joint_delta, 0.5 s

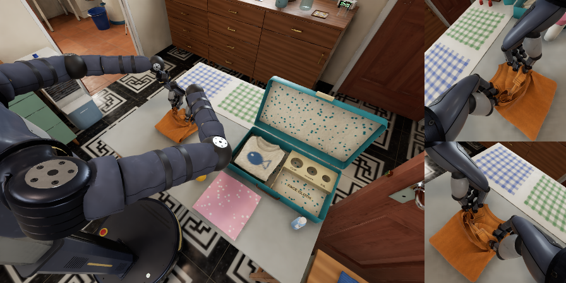R joints 64 25 -81 77 68 -62 48, 565 -42 72, -41 21 -89, 91 19 -38, 0, tips 18 44 121, 21 59 126, 4 59 125, -13 52 122, -27 54 109. L joints 67 20 -81 60 84 -64 8, 590 69 72, -47 -2 -88, -75 54 38, 0, tips 14 -52 119, 23 -57 126, 4 -57 126, -13 -50 122, -27 -52 109. Torso joints 741. Base. Camera 125 -494 765, 47 33 -82, 57 -82 -1

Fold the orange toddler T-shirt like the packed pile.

R488510486527423537543500t502529483i499476490m500489494r500500500l500500500 L491517484529475569505500t506477486i496522490m501512494r500500500l500500500 T501 B500500500
